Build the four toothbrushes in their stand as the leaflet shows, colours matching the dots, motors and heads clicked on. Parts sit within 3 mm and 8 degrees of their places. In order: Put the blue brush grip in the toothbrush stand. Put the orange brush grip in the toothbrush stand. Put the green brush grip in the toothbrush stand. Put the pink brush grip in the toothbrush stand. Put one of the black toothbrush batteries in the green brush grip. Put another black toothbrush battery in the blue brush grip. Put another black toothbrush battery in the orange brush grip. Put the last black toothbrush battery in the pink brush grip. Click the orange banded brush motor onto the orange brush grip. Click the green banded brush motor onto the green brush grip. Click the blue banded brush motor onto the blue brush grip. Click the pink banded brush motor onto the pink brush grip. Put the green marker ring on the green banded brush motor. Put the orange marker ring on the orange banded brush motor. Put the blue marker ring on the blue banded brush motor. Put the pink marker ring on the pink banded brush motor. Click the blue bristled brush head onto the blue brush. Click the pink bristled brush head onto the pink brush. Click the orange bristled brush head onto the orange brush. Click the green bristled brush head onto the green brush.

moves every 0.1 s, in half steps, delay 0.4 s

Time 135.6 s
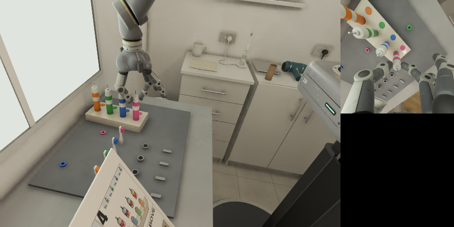C536 R481596403504600503587495549046t500463682i530606671m500533683r470606671e528467340

Rt500494497i500504497
R502494499t500506498m500493499
R502484499t500510499m500488500
R500470500m500489500
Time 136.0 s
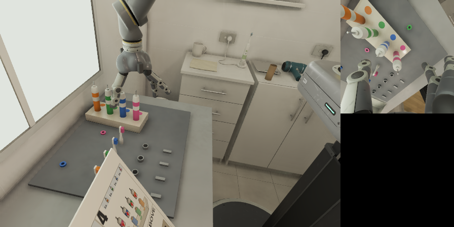C536 R481596403504600503587495549146t500413679i530621660m500582681r470620660e528467340

R499458503500502500500t500509499m500490500
R500448509500504500500t500508499m500489499
R499442518500506500500t500507499m500489499
R499450527498508501500t500507500m500489500
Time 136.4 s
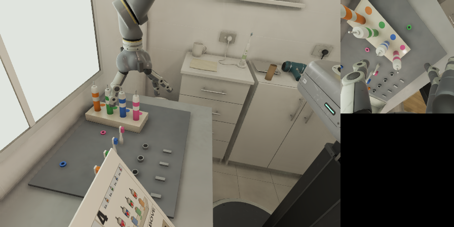C536 R481594403504600503587495549144t500415677i530625656m500582679r470625657e529466340

R497464537498512501500t500507500m500488500
R497482543498514501500t500507500m500487500
R497496547498516501500t500508500m500488500
R496514550499518503500t500509500m500488499
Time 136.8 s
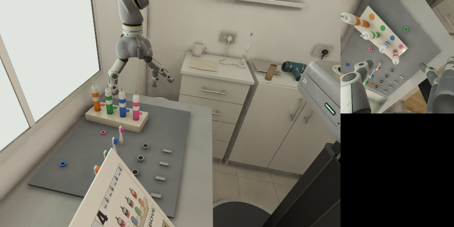C536 R481582405503600503589496546118t500425676i530625657m500567678r470625657e532460340

R496530554499518503500t500509500m500488494
R498544554499516503500t500510500m500488490
R497554547500516504500t500510500m500486484
R498562538502514504500t500510500m500489488
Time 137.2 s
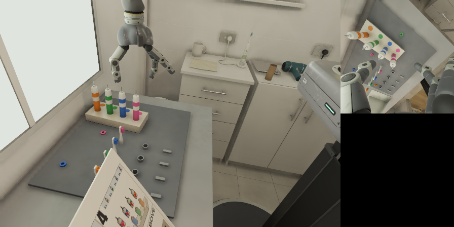C536 R481579415503600501593497536097t500433676i530625657m500553678r470625657e531463347

R499566531501510502500t500509500m500490492
R498570525501508502500t500511494m500491497e484552523
R500572520501508502500t500512489m500494499e484554518
R499570512t500512485m500495499
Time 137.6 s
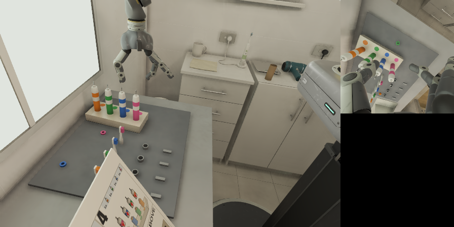C536 R480589426501600500597499523070t500443676i530625657m500536665r470625657e526473356

R499564507502502504500t500512486m500496500
R500556504t500510491
R501546502t500508495
R500534500t500506499
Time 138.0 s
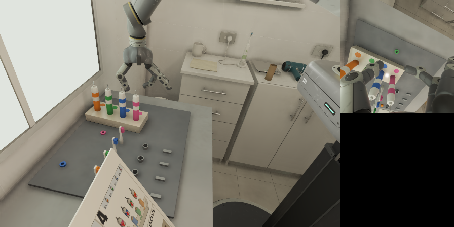C536 R480605431501600500598499517046t500457670i530625657m500526660r470625657e523485361

R502524499t500505500
R500514500t500503501
R500508500t500504500i500499501m500497499r500498502
R500504500i500499500m500499500r500500501
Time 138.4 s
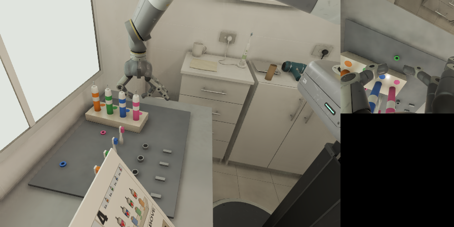C536 R480617432500600500599500517031t500469657i530625657m500523660r470625657e522491363

Rt500501500m500497499r500499501
Rt500503499i500497503m500495498r500494505
Rt500502500i500505496m500501500r500500499
Ri500505496r500503497
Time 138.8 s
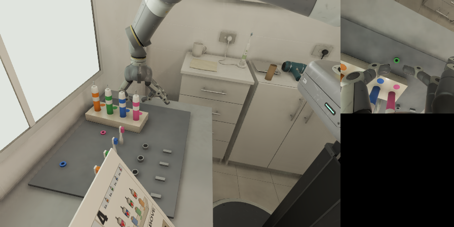C536 R480619432500600500599500517026t500473658i530625657m500522660r470624657e522493363

R500504500r500507493
R500512500m500502501
R500522500r500503497
R500528500
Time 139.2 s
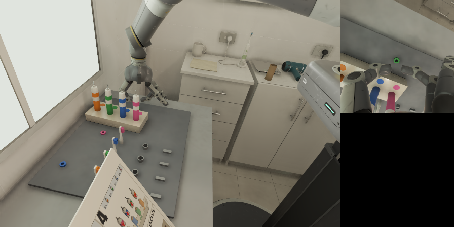C536 R480620432500600500599500517021t500475657i530622659m500520659r470618663e522493363

R500528500r500506495
R500524500
R500518500
R502514499
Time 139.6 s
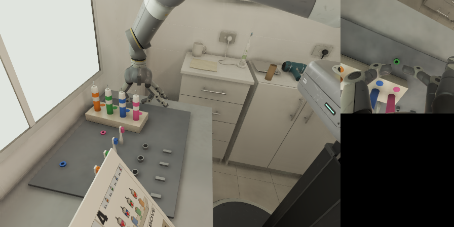C536 R480622432500600500599500517024t500475658i530624657m500522660r470619662e522495364

R500510500
R500506500
hold
hold
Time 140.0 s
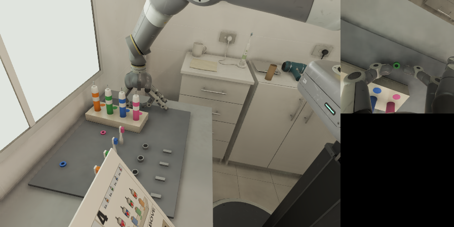C536 R480628432500600500599500517024t500476658i530625657m500522660r470624658e521499365

hold
Rt500505500m500495500
hold
Rm500495500
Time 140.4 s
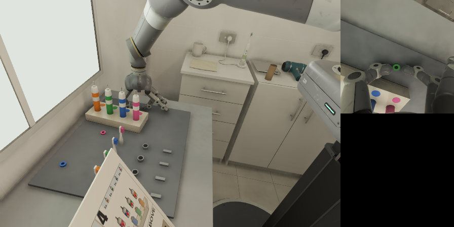C536 R480629432500600500599500517024t500476658i530625657m500522660r470625657e521500365

Rt500503500m500495500
Rt500503500m500495500
Rt500503500m500495500
Rt500499499m500499499
Rt500501498i500497502m500496497r500498502
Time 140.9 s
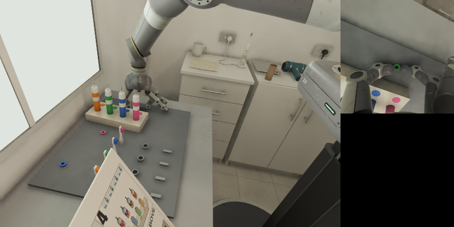C536 R480629432500600500599500517014t500480658i530625657m500517660r470625657e521499365

R500492500i500493506m500495497r500493506
R500476500t500503498i500493506r500491508
R499450498t500503499i500492506r500491507
R496424495i500492506r500493505
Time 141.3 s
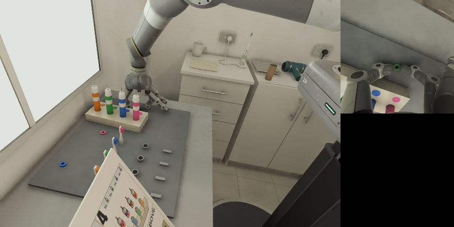C536 R480629432500600500599500517012t500480658i530624657m500515660r470625657e521499365

R489406490499496498500i500492506r500495503
R482400484499492498500i500492505
R471400476499488498500i500492505r500503498
R460406465499484498500
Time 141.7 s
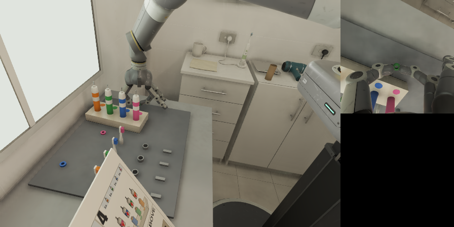C536 R479619432499600501599501517011t500480658i530614665m500515660r470612668e522492363

R450416457499480498500t500503499i500494503m500496499
R441426448499476498500
R437442443500476500500
R436456441500474500500t500504499i500498501m500495498r500501499
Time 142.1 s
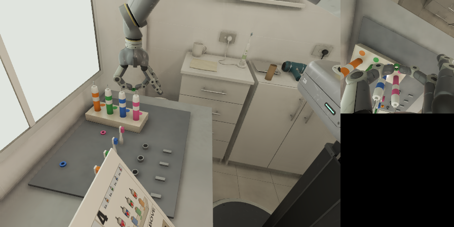C536 R475600428500600500597500524010t500481658i530606670m500514659r470607671e524481359

R445474450500478500500
R464494468498486501500
R482506484498492501500
R494510496
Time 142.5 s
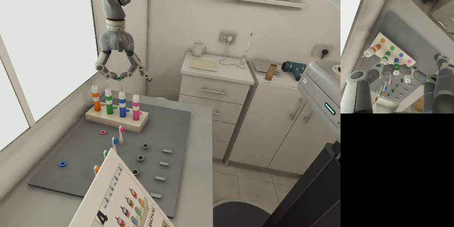C536 R462585416500600501592500540010t500481658i530601673m500514660r470610669e525475352

R499508498
R500504500
hold
hold
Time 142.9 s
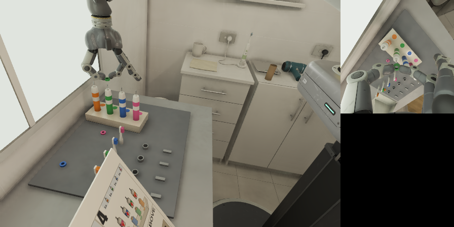C536 R455583410500600500587500549010t500481658i530601673m500514660r470606671e524477350

hold
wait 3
R498508501
R498514501
R498520501
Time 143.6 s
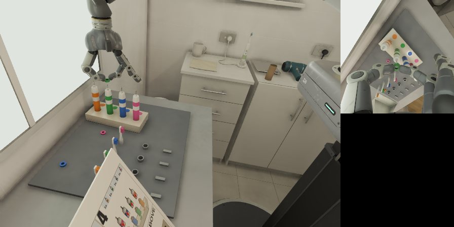C536 R454584410499600500587500549010t500481658i530601673m500514660r470606672e524477350

R498522501
R500522500
R502520499
R500516500
R500510500
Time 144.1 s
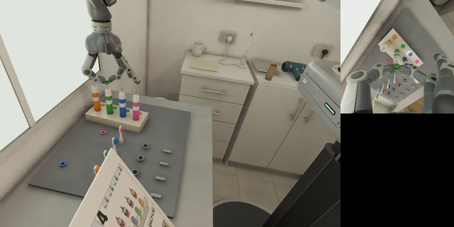C536 R454588410500600500587500549010t500481658i530601673m500514660r470606672e523480351

R500506500
R500506500
R500506500
R500506500
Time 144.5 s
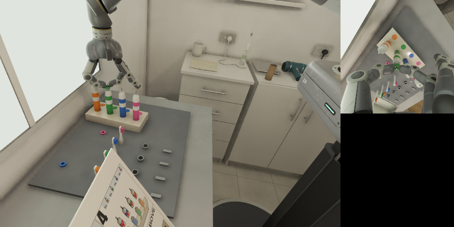C536 R454592410500600500587500549010t500481658i530601673m500514660r470606672e523481351

hold
R500504500
hold
hold
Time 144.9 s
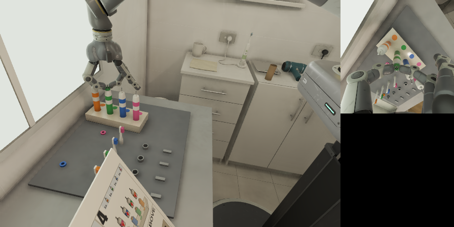C536 R454593410499600500587500549010t500481658i530601673m500514660r470606672e522482352

hold
Rt500502499m500497499r500503498
Rt500500501m500499500r500501500
Rt500498500m500502500
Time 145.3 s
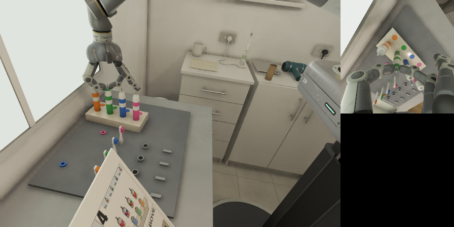C536 R454594410499600500587501549010t500481658i530601673m500514660r470606672e522483352

Rt500497500m500503500
Rt500495500m500505500r500499500
Rt500494500i500507496m500507500r500505497
Rt500496500i500514491r500512492
Rt500498499i500516490r500514490
Ri500514490r500508494
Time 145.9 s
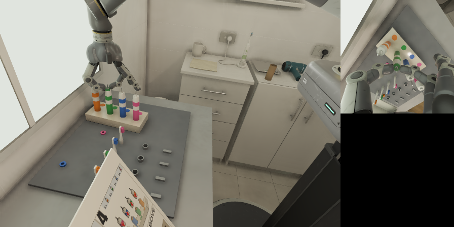C536 R454594410499600500587500549013t500480659i530601673m500516660r470606671e522483352

Ri500511492r500505496
Ri500508494r500505495
R502498499i500505496r500505495
R503488497i500502498r500505496
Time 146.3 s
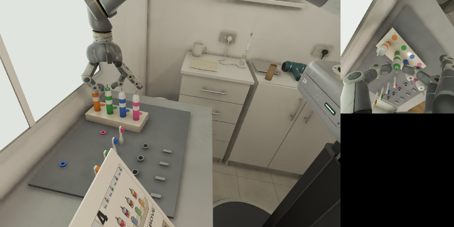C536 R454594410499600500587500549023t500475658i530614665m500522660r470617664e522483352

R504472489499498498500
R508458470499492498500i500503497e507470473
R517454440499486498500i500503497r500505496
R525464414497482497500
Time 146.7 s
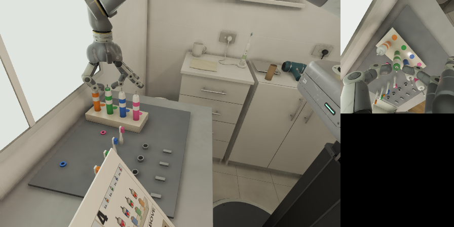C536 R454594410500600500587500549024t500475658i530624658m500522661r470619662e522483352

R530476401496480495500r500502498
R532490396497478493500
R531500394497476493500i500503497
R531508394498476495500
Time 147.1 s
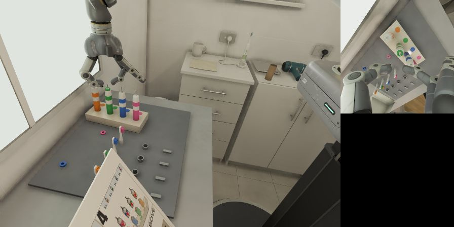C536 R458584398500600499582500557024t500475658i530621661m500522661r470624658e526472342

R530514396498478495500
R530522396495478494500i500503497
R529528399497478493500
R528536402498478495500i500503497
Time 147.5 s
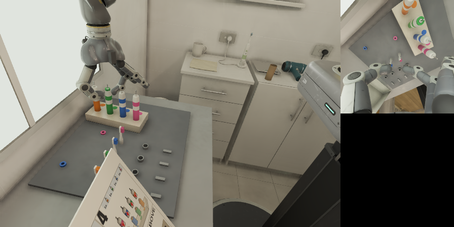C536 R464583377504600497572499569024t500475658i530620662m500522661r470624657e530465332

R529546404498480495500i500503497
R527556409498482495500i500503497
R524566417498482496500i500504496
R521576431498484496500
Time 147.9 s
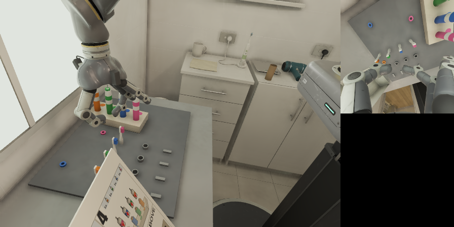C536 R471590352509600496558498582024t500475658i530617663m500522661r470624657e535462318

R516584449499488498500i500506495
R509578467
R504560485498498501500
R503538497i500505496
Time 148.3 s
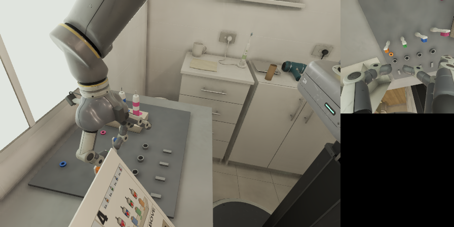C536 R476604334513599497546497589024t500475658i530615665m500522661r470624657e534468310

R502522499500500500500i500505496
R499510498i500505496
Ri500505496
R501500502
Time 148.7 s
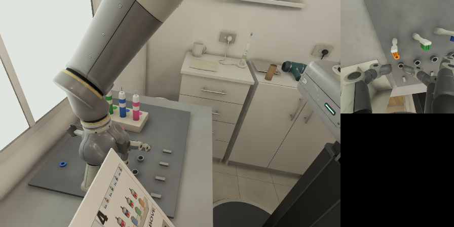C536 R478618329514599496543497590024t500475658i530618663m500522661r470624657e531477308

hold
Ri500502498
R500506500
R501514502
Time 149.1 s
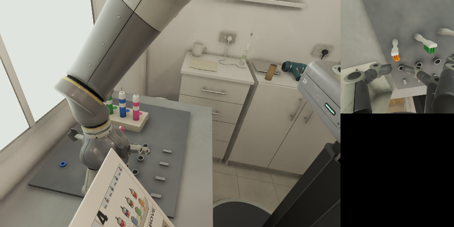C536 R477619329514599497543497590024t500475658i530623658m500522661r470624657e530478308

R502522504
R502526504
R501526502
R498524501
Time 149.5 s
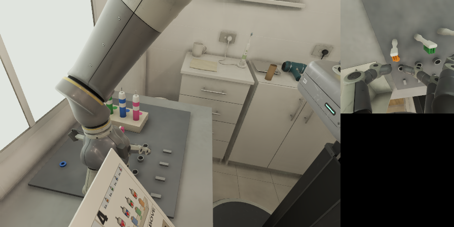C536 R478621329514599497543497590024t500475658i530623659m500522661r470624657e530479308

R498520501
R500514500
R502508499
R502504499
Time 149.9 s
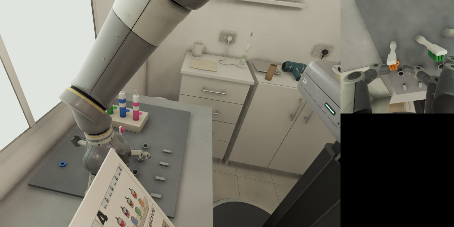C536 R478626330514599497543497590024t500475658i530623659m500522661r470624657e529482309

R501502502
hold
R500500500
hold
